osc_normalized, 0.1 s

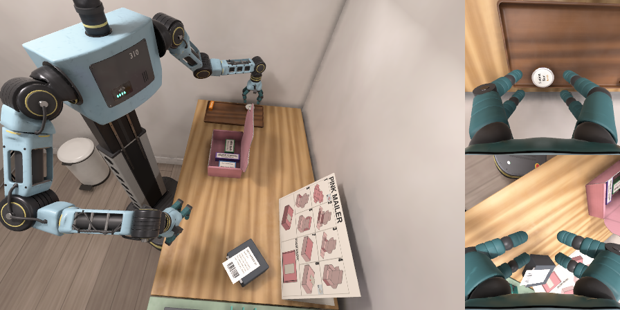R 422 -184 184, -1 43 -90, -1 90 43, 36, tips 19 -26 111, 19 26 111, -19 26 110, -19 -26 111. L 263 644 103, 0 -3 -100, -88 -48 2, 60, tips 19 38 131, 19 -38 131, -19 -38 131, -19 38 131. Base. Camera 689 -361 950, -28 54 -79, 85 53 6

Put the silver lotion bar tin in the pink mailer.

[0.001, 0.002, 0.000, 0.000, 0.000, 0.000, 0.35, 0.000, 0.000, 0.000, 0.000, 0.000, 0.000, 0.000, 0.000, 0.000, 0.000, 0.000, 0.000, 0.000, 0.007, -0.005, 0.000, 0.000, 0.000, -0.09, 0.000, 0.000, 0.000, 0.000, 0.000, 0.000, 0.000, 0.000, 0.000, 0.000, 0.000, 0.000, 0.000, 0.000, 0.000]
